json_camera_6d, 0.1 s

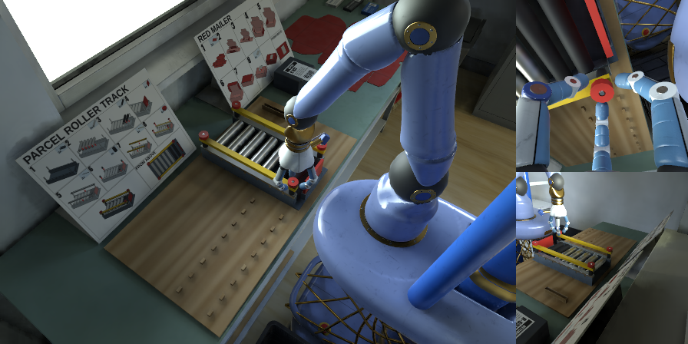R 96 25 966, 1 61 79, 6 79 -61, 38, tips 0 -27 147, 23 13 147, -23 14 147. Base. Camera 900, 0 -61 -79
{"arm": {"position": [0.096, 0.025, 0.966], "rotation": [0.998, -0.055, 0.029, 0.061, 0.788, -0.613], "gripper": 0.038, "thumb": [0.000, -0.027, 0.147], "index": [0.023, 0.013, 0.147], "middle": [-0.023, 0.014, 0.147]}, "base": [0.000, 0.000, 0.000]}

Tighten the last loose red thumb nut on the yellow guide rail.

{"arm": {"position": [0.096, 0.025, 0.966], "rotation": [0.998, -0.059, 0.034, 0.067, 0.788, -0.612], "gripper": 0.038, "thumb": [0.000, -0.026, 0.147], "index": [0.023, 0.013, 0.147], "middle": [-0.024, 0.014, 0.147]}, "base": [0.000, 0.000, 0.000]}
